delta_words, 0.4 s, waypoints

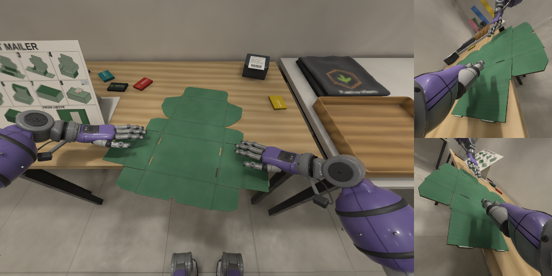R 178 484 211, -20 97 14, -79 -25 56, 30, tips 56 104 74, 27 144 96, 5 153 102, -18 145 98. L -316 482 291, 21 98 6, -92 22 -33, 30, tips 55 -104 74, 27 -144 96, 4 -153 102, -18 -145 97. Base. Head 0 55. Camera 1261, 0 82 57, 100 0 0

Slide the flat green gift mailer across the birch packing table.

R left 9 down 34 near 19 cw 1 close 1t500500500i500500499r500500500 L left 8 down 36 near 1 tipaway 1 cw 6 tipright 1 close 1t500500500i500500499m500500500 B500500500 E501499
